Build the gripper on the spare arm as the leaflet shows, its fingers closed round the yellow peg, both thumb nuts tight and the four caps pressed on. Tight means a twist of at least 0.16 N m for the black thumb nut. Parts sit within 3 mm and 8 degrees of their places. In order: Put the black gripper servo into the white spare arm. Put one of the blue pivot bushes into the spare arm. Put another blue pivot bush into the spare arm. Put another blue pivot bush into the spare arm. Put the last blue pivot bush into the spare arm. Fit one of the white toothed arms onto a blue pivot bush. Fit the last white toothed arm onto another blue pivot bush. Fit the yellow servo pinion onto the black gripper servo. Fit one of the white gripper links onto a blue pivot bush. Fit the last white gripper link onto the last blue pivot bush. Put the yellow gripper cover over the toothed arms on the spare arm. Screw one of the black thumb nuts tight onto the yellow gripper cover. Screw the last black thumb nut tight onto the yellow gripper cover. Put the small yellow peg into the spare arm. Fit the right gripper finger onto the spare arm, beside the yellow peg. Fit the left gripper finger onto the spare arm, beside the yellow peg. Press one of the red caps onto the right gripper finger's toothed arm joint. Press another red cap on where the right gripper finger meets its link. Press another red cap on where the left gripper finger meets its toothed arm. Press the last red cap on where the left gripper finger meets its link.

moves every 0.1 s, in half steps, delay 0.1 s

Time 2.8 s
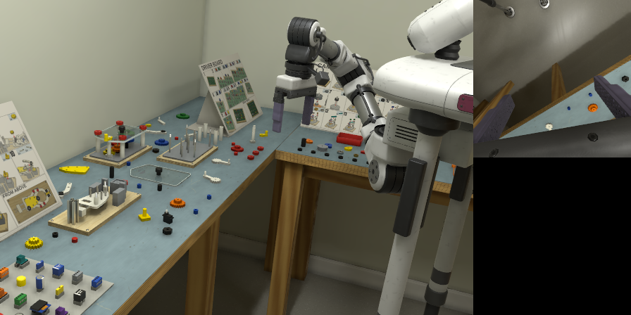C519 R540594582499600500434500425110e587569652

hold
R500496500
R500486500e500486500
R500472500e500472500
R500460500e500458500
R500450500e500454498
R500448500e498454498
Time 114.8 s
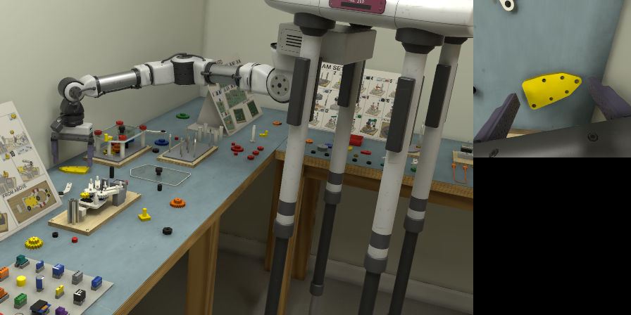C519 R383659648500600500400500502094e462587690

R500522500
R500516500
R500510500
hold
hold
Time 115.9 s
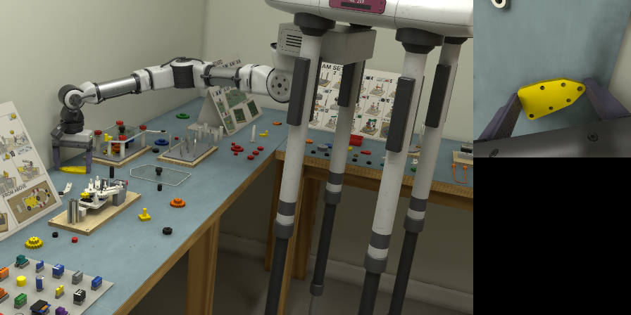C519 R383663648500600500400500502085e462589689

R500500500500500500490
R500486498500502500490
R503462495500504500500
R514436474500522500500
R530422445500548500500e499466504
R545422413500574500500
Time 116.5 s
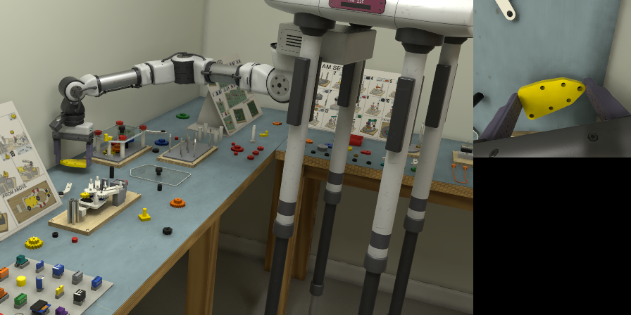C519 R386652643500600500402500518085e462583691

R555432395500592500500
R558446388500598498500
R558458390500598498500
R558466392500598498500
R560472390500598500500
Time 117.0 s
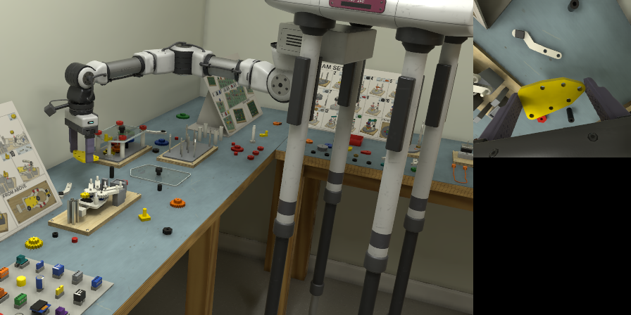C519 R400639616500600500446500584085e459576684

R558480388500598500500
R558488388500600500500
R555498395500594500500
R550510406500584500500
R537524432500562500500
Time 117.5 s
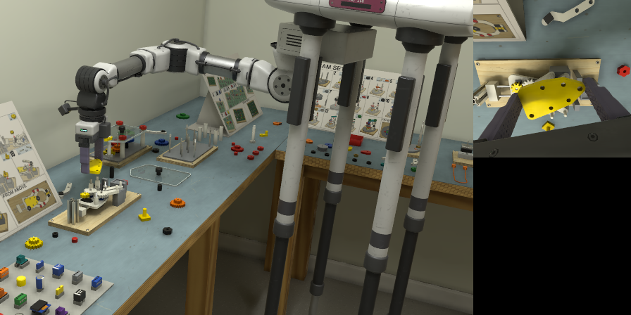C519 R415637589499600500525500597085e454573670

R523536460498538500500
R508532483498516500500
R503518496
hold
R500500500
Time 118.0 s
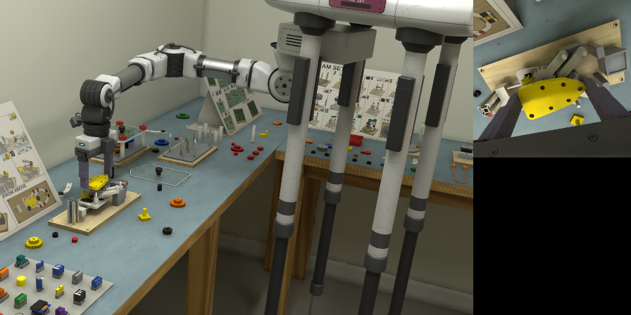C519 R418642584500600500541500591085e453575667

hold
hold
R500504500500502502500
R500508500
R500510500500502502500
R498510500
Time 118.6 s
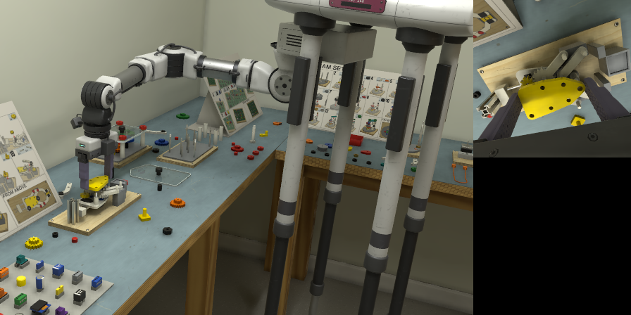C519 R418644584499600500542501591085e453576667

R500510500
R500510500
R500512500
R500512500
R500512500
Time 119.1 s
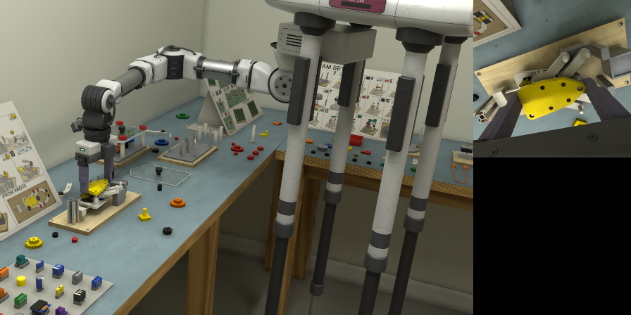C519 R417647584499600500542501591085e453577667

R500512500
R500510500
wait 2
R500502500500500500510
R500502500500500500507
hold
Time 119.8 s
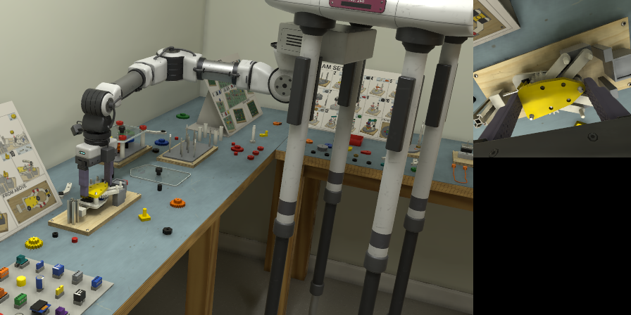C519 R417648584499600500542501591085e453578667

hold
R500494500
R500476500
R504462499500496500500
R516458493500486500500
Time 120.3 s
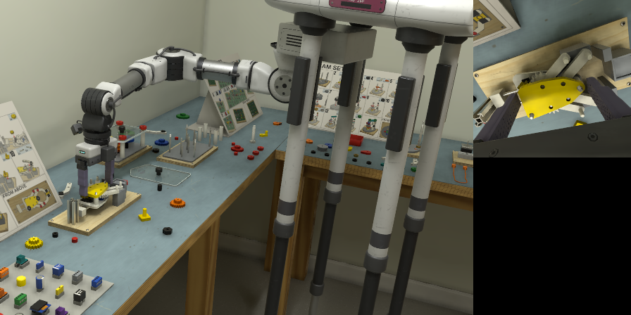C519 R417646584498600499542501591092e453576667

R529464488500472500500
R543472482500456500500
R556482479500444498500
R569488472500430498500
R578492467500420498500e497502485
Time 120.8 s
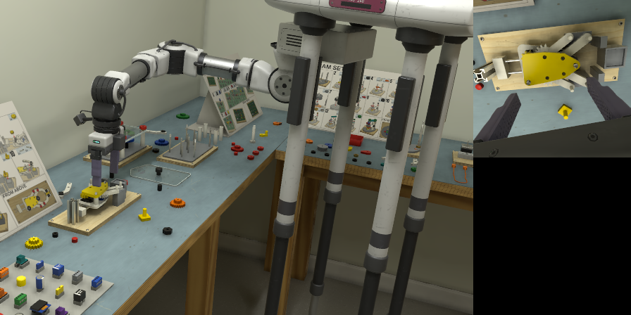C519 R427638580499600499509501600092e453573667

R585496465500412500500e496506481
R589502464500410500500e495510476
R592508462500408500500
R592516462500408498500
R589524466500410498500
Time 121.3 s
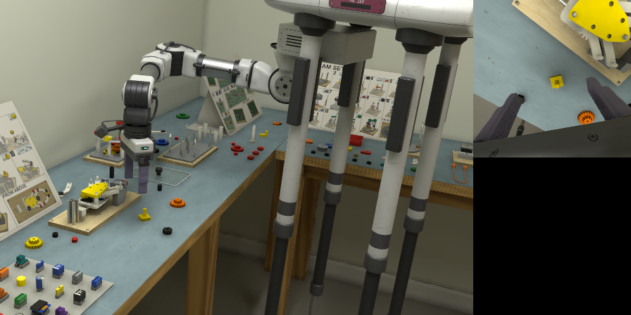C519 R449639571499600500436500577092e452574660

R582534468500416498500
R571544472500428500500
R556550477500446500500
R533548487500468500500
R516538493498484498500
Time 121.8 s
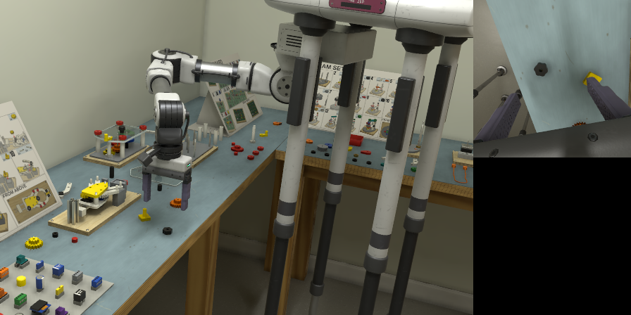C519 R467649564499600500403499525092e451579652

R504520499
hold
hold
R500500500
R500502500500500500460
R499510494500500500460
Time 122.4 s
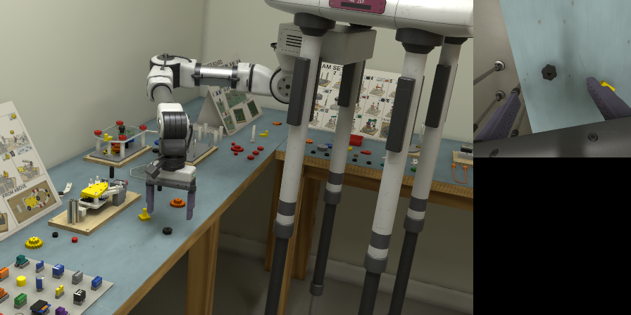C519 R468652564500600500402500521092e451581652

R497524487500500500460
R496532481
R498534481502500502500
R499530487502500502460
R499528496500500500470
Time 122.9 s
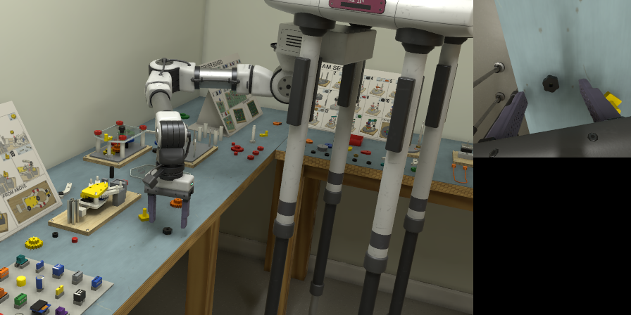C519 R468659560500600500402499521058e451585647

R500520500
R500512500
R500506500
hold
hold
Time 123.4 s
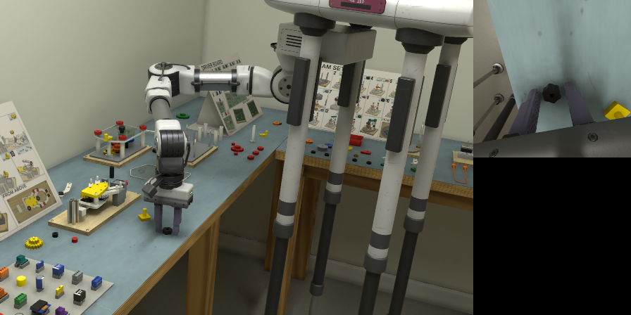C519 R468663560500600500402500521035e451586647

hold
hold
hold
R500500500500500500465
hold
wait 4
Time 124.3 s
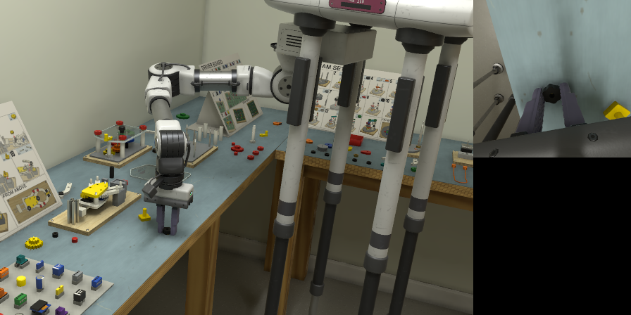C519 R468663560500600500402500521023e451586647

R498492500
R496470499500496500500
R487448503500484500500
R467430509500458500500
R448430516500432500500
R435438517500414500500
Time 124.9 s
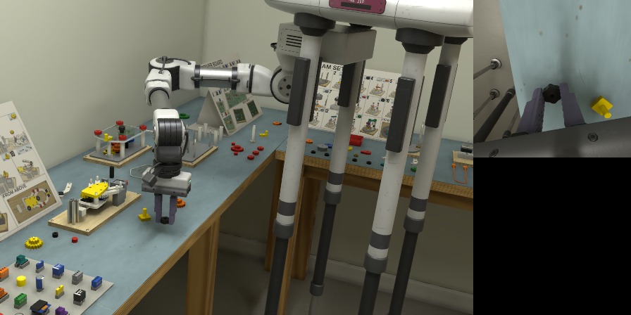C519 R463652561500600500400500502023e451579650

R431452518500408500500
R428464520500406500500
R428470520500404500500
R430476522500404500500
R428480520500404500500
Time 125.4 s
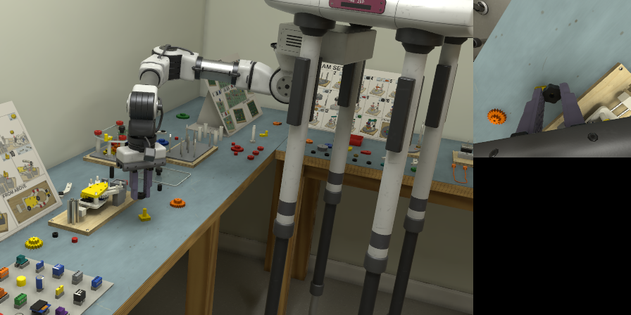C519 R446641566500600500429500429023e452574656

R428484520500406500500
R430488520500406500500
R432492520500408502500
R437496517500412502500
R444504515500424500500
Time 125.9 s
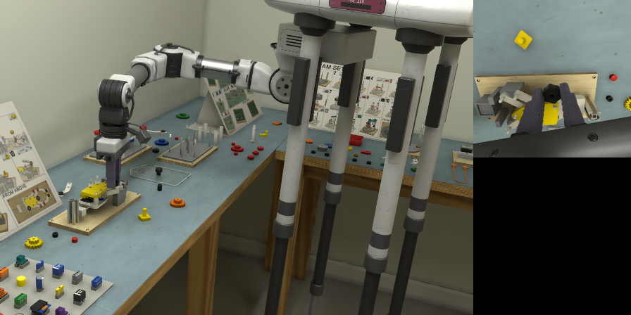C519 R428637571499600500502500400023e452574658

R455512511500440500500
R472524508500460500500
R485526505500478502500
R495518503
hold
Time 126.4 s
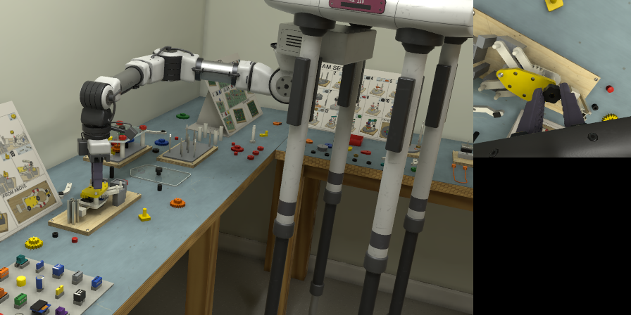C519 R420642573499600500541500409023e452577658

hold
hold
R500502498
R500506498
R500508498500500498500
R500508500
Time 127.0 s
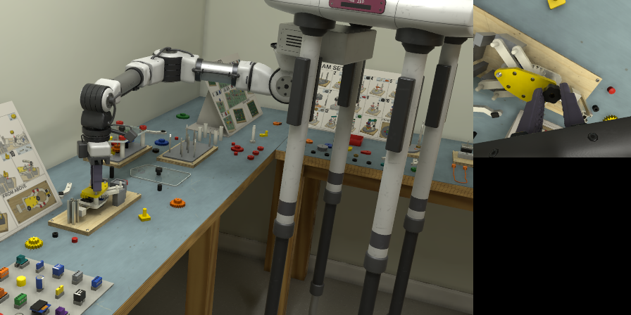C519 R420643573499600500540500409023e452578658

R500508500
R500510500
R500508500
hold
hold
